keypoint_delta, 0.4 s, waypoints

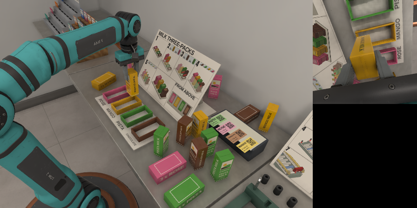R -107 529 821, 0 100 0, -83 0 -56, 38. Base. Camera 694, 0 64 77, 100 0 0

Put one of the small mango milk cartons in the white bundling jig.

R501518499496500497503500502 B500500500
